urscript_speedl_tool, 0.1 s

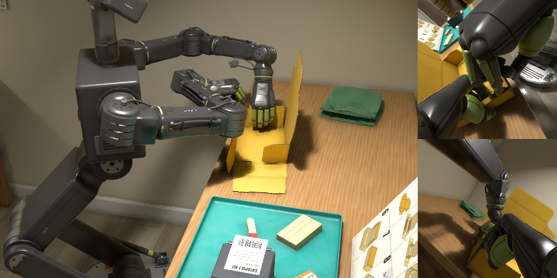R 94 806 1616, 56 82 13, 83 -56 2, 0, tips 21 44 80, 17 50 125, 6 44 75, -10 40 67, -23 39 60. L 147 866 1603, -1 98 18, 10 -17 98, 23, tips 15 -26 125, 21 -64 125, 4 -65 125, -13 -62 122, -28 -62 109. Base. Camera 1732, -1 50 86, 100 2 0

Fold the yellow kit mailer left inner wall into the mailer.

speedl(in_tool([0.003, 0.000, 0.011, 0.00, 0.00, 0.00]), a=5) # right
rq_move(255) # right
set_thumb([0.000, 0.000, 0.000]) # right
set_index([0.000, 0.000, 0.000]) # right
set_middle([0.000, 0.000, 0.000]) # right
set_ring([0.000, 0.000, 0.000]) # right
set_little([0.000, 0.000, 0.000]) # right
speedl(in_tool([0.000, 0.000, 0.000, 0.00, 0.00, 0.00]), a=5) # left
rq_move(197) # left
set_thumb([0.000, 0.000, 0.000]) # left
set_index([0.000, 0.000, 0.000]) # left
set_middle([0.000, 0.000, 0.000]) # left
set_ring([0.000, 0.000, 0.000]) # left
set_little([0.000, 0.000, 0.000]) # left
set_base([0.000, 0.000, 0.00])
